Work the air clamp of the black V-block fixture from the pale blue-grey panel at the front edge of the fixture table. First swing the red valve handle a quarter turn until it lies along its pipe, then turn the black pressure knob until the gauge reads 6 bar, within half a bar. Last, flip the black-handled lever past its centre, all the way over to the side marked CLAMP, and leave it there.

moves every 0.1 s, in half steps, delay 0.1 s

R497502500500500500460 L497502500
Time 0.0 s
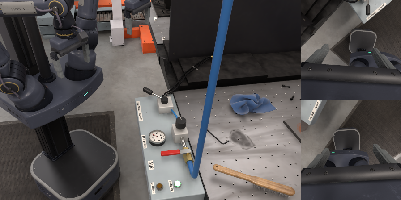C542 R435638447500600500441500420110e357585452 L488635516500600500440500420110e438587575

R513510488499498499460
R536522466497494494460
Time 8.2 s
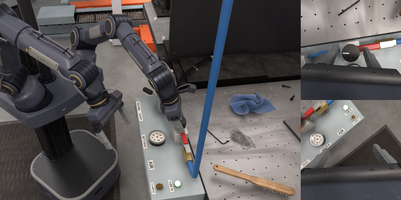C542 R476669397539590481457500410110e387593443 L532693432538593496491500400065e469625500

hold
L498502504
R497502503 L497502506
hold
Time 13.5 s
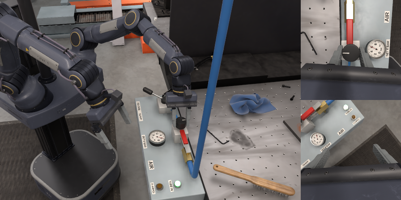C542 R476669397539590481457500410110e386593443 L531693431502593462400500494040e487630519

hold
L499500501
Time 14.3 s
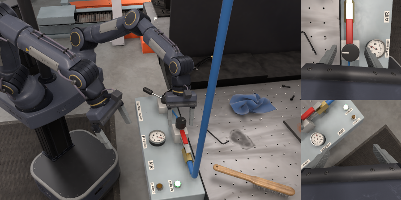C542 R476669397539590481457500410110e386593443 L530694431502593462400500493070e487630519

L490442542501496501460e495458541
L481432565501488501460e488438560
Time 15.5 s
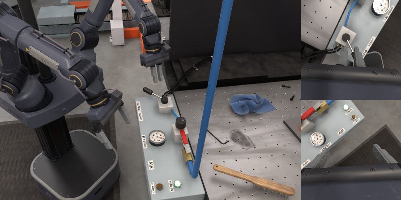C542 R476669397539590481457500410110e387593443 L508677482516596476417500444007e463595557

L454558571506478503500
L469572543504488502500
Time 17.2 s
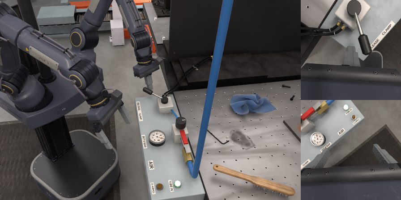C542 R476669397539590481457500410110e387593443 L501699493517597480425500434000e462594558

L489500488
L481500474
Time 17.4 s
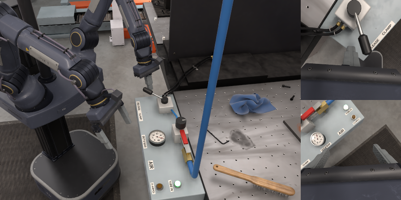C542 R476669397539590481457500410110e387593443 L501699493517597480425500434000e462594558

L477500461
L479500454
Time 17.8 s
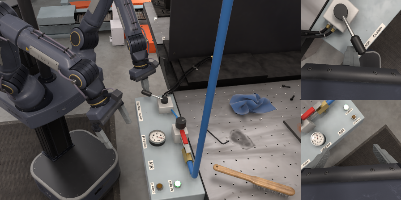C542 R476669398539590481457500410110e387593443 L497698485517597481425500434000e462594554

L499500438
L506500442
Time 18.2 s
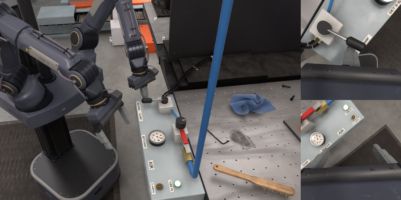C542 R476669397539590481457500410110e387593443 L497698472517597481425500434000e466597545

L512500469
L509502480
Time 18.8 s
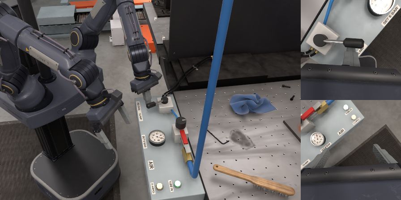C542 R476669397539590481457500410110e387593443 L500698466517597481425500434000e469600540

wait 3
L497502503
hold
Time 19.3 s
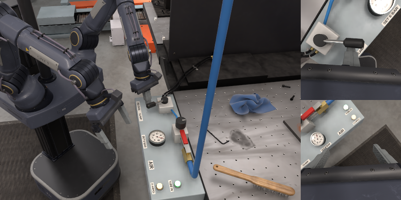C542 R476669397539590481457500410110e387593443 L500698466517597480425500434000e469600540

hold
hold
L493474513500500500540
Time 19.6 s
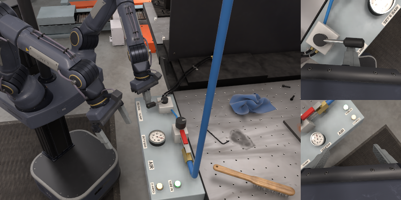C542 R476669397539590481457500410110e387593443 L499698466517597480425500434000e469600540

L487444526500500500540
L489422538500500500540
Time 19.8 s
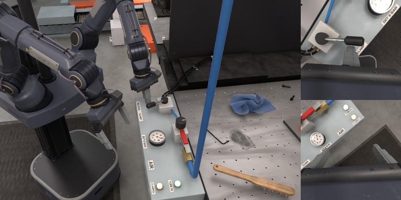C542 R476669397539590481457500410110e387593443 L499696467517597481425500434000e468599541

L494416544500500500540
L504414543500500500540
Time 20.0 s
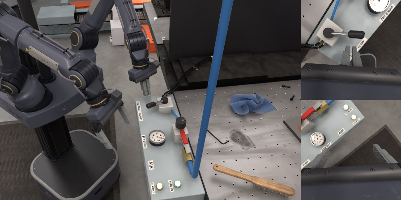C542 R476669397539590481457500410110e387593443 L498688471517597480425500434005e464596547

L511416544500500500540
L516428540500500500540
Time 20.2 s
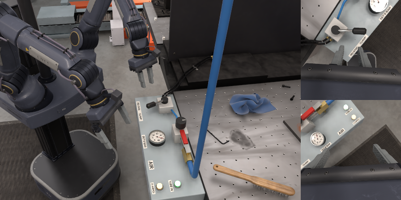C542 R476669397539590481457500410110e387593443 L498678475517596480425500434034e460593554

L516442532500500500540
L509468519501500501540
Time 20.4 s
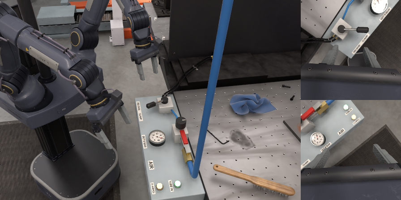C542 R476669397539590481457500410110e387593443 L500669480517596480425500434070e456591558

L504490507501500501533
hold
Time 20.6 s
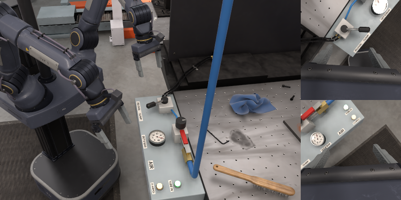C542 R476669397539590481457500410110e387593443 L502666482517597480425499434099e455591560

hold
hold
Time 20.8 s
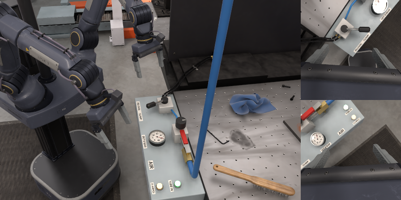C542 R476669397539590481457500410110e387593443 L502666482516597480425499434110e455591560

hold
hold
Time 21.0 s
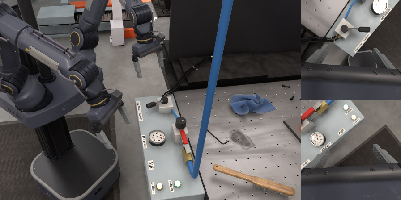C542 R476669397539590481457500410110e387593443 L502666482516597480425499434110e455591560

hold
hold
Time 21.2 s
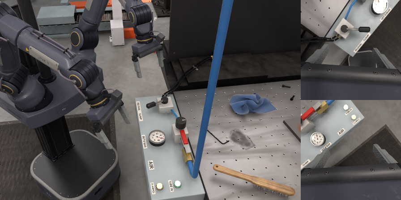C542 R476669397539590481457500410110e387593443 L502666482516597481425499434110e455591560

hold
hold
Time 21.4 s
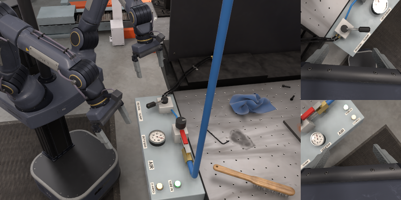C542 R476669397539590481457500410110e387593443 L502666482516597481425499434110e455591560

done
